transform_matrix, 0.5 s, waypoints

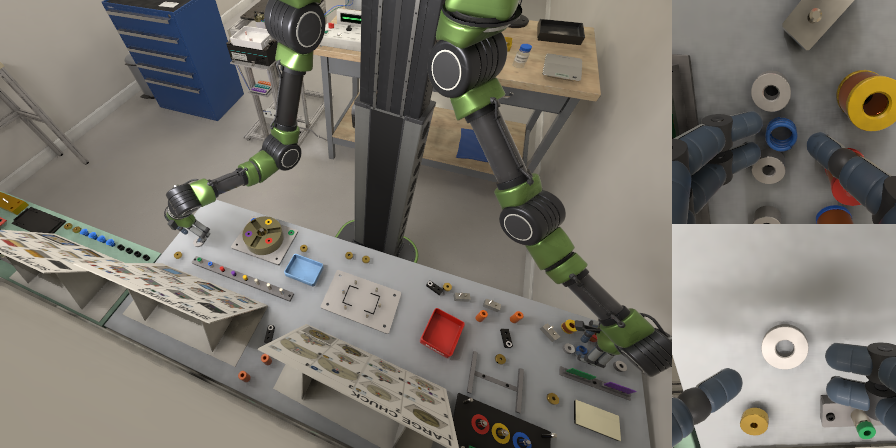R 537 -435 893, 0 0 -100, -18 98 0, 50, tips 0 -34 131, 12 33 132, -12 33 132. L 279 773 878, 0 0 -100, -99 -10 0, 30, tips 0 24 145, 12 -23 147, -12 -23 147. Base. Camera 798 337 1808, -48 -32 -81, -50 86 -4
right matrix: -0.984 -0.176 0.001 0.537 -0.176 0.984 -0.004 -0.435 0.000 -0.004 -1.000 0.893; gripper: 0.050; thumb: 0.000 -0.034 0.131; index: 0.012 0.033 0.132; middle: -0.012 0.033 0.132
left matrix: 0.105 -0.995 -0.002 0.279 -0.995 -0.105 0.003 0.773 -0.004 0.002 -1.000 0.878; gripper: 0.030; thumb: 0.000 0.024 0.145; index: 0.012 -0.023 0.147; middle: -0.012 -0.023 0.147
base: 0.000 0.000 0.000

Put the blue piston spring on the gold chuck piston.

right matrix: -0.984 -0.176 0.001 0.537 -0.176 0.984 -0.003 -0.435 0.000 -0.003 -1.000 0.893
left matrix: 0.104 -0.995 -0.001 0.281 -0.995 -0.104 0.004 0.773 -0.004 0.001 -1.000 0.867; index: 0.012 -0.023 0.146; middle: -0.012 -0.024 0.146
